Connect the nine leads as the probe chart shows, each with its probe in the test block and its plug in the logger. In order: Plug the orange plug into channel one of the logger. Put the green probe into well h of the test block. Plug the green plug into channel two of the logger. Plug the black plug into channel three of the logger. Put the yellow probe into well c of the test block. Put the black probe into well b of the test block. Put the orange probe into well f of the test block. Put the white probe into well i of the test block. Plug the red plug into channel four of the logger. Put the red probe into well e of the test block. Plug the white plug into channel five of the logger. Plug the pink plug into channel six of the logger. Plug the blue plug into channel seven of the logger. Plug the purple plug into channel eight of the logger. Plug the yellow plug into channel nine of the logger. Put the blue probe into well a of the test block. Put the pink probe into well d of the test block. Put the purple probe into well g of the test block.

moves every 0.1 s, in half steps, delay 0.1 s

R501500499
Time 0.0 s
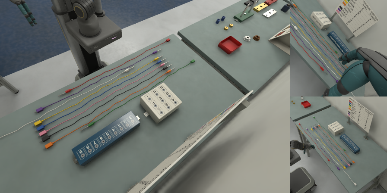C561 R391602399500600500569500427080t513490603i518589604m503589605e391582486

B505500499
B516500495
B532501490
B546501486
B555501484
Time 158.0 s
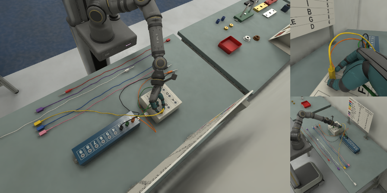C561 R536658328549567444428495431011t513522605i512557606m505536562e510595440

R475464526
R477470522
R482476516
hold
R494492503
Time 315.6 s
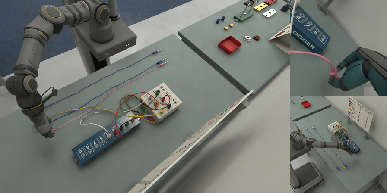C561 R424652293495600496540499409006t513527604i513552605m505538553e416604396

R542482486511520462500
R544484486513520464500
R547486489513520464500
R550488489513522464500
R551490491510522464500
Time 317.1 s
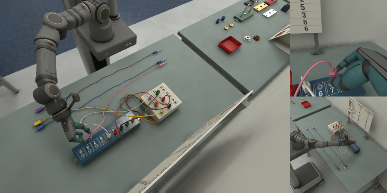C561 R465649290568573496496498400005t513527604i514552605m505538553e416609394

R538538497
R521530499
R510516499
hold
hold
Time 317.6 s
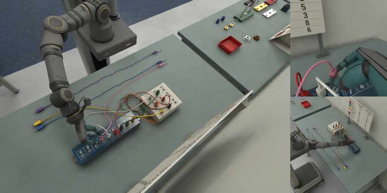C561 R471655289573568493492498400005t512527604i513552605m505538553e417612393

R500502500501500499500
R499508501504500493500
R499516501509500489500
R497524500509500489500
R499524499507500490500
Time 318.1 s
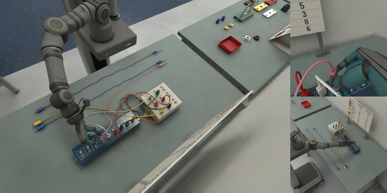C561 R471657289576565495492502400005t512527604i513552605m505538553e417614393

R500518500
hold
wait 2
R501500499
hold
R501502499
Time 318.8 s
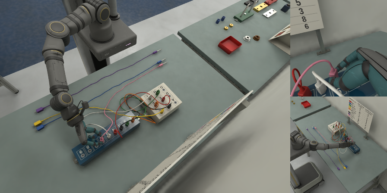C561 R471659289578563496492504400005t512527604i513552605m505538553e417617392

R503506500
R503510500
R501512501
R500510500
hold
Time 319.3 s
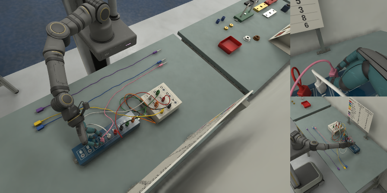C561 R471661289578563496492504400005t513527604i513552605m505538553e417618392

hold
Rt502509498i501491497
Rt502511497i501489496
Rt502513496i502487495
R501504501t502521492i503480492
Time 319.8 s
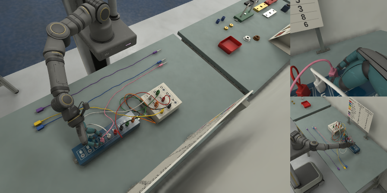C561 R471661289578563496492504400005t514527604i513551605m505538553e417618392

R503510503t503528487i505474487
R501516504t503529486i504473485
R501522501t503529486i504471485
R503524500
R503524500
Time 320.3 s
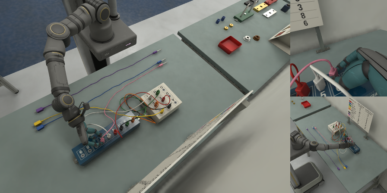C561 R471663289578562496492503400003t514528604i514551605m505538553e417619392

R503522500
hold
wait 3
R506514500
hold
hold
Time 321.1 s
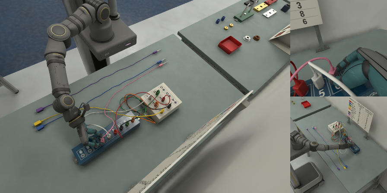C561 R471665289578562495492503400003t515528604i514551605m505538553e417620392

R503506500
R503500500t501522490i503477489
R503498500t500508498i501492498
Rt500499500i500501500
Ri500501500
Rt501499500i500501500
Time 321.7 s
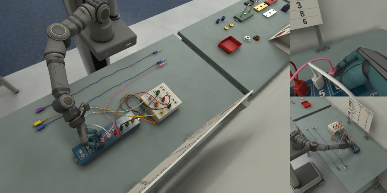C561 R471664289578563496492504400006t514527604i514553606m505538553e417619392

Rt500498500i500501500
Rt500494500i500504500m500500501
Rt499494500i499505499m500499504
Rt499496500m500500505
Rt499499500i499501500m500500505
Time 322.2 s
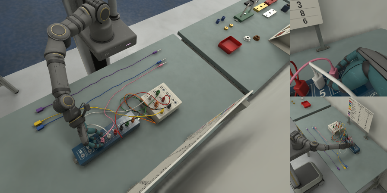C561 R471664289578563496492504400014t514521604i514558605m505537556e417619392

R499498499t499500500m500500505
R493490498m500499504
R486480499m500500502
R475468496m500500501
R465458495m500500501
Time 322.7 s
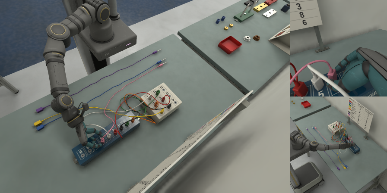C561 R469662289578563496492504400014t513520604i513558605m505537561e417618392

R459452491
R459450491
R463456493e496494504
R472466493
R482480495
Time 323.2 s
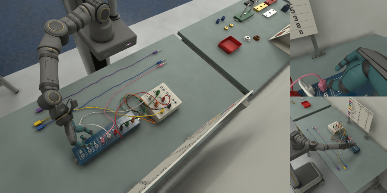C561 R461653288578563496492504400014t513521604i513558605m505537562e416616393

hold
hold
hold
hold
R485496498500498506500
R468492497499494514500
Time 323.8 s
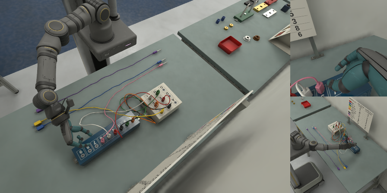C561 R460652287578563496492504400014t513521604i513558605m505537562e416616393

R442486497498488527500t500504499i500495499m500500499
R424484497497484535500t500501500i500499500m500500501
R415484497496482542500t500503500i500497500m500499500
R415484500497482544500t500499500i500502500m500500501
R423488506496480545500t500499500
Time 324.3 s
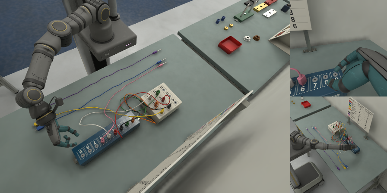C561 R445650287561579502502501400010t513523604i513556605m505536562e422614390

R430492513494480546500i499501500
R434496517493480545500
R434500517491480544500
R437504518491480544500
R441510516490480545500
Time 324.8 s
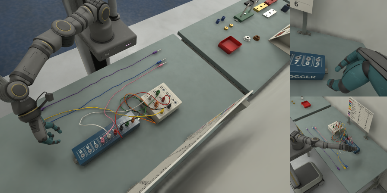C561 R430649290533594504516498401012t513522604i512557605m506537563e424612390

R446512518490480545500t500504499i501496499m500500499
R448514521489478543500t499501500i500499500m499500500
R451514524490478542500t500503500i501497500m500500499
R455516525490478542500t500499501i500501501m500500501
R459516527490480542500i500501500
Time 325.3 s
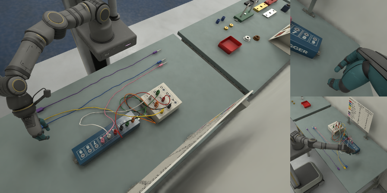C561 R418653294503600499531498405009t513524604i513555605m505537562e415606396

R462516524489480543500e463470537
R467518526486480543500
R468518527483480540500m500500499
R471520530479480539500
R471520533477480537500
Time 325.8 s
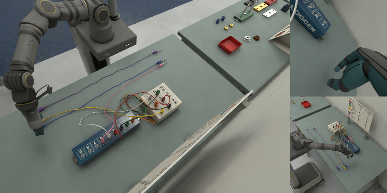C561 R409656298474596487545499410011t513522605i513556605m505537562e408599404

R472526532477480537500
R472530532477480537500
R474538527477482540500e515452519
R479550530480480538500e538448500
R499572531491476528500e488506508
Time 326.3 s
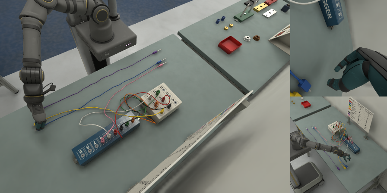C561 R403662304452581467556499417011t513522605i513556605m505537562e408589410

R492548521489482521500e428572537
R481530512487490518500
R469512502482496516500
R476526498487498512500
R485540495
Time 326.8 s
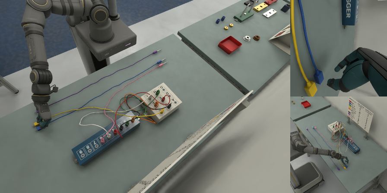C561 R399670307446572457563501422011t513522605i513556605m505537562e396602416

R490532495
hold
hold
hold
R502504496
R502508493
